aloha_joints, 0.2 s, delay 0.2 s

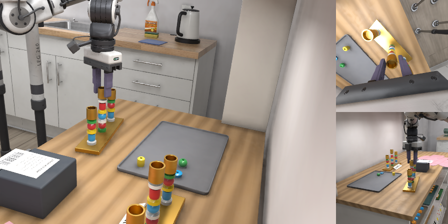R joints -78 109 88 137 76 78 -140, 562 50 146, 0 1 -100, -99 13 0, 35. Torso joints 641. Base. Camera 1141 -587 436, -45 81 -37, 85 52 9
[-1.369, 1.904, 1.541, 2.394, 1.327, 1.358, -2.443, 0.32, 0.641, 0.000, 0.000, 0.000]

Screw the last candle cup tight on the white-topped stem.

[-1.372, 1.928, 1.547, 2.392, 1.310, 1.334, -2.647, 0.13, 0.641, 0.000, 0.000, 0.000]
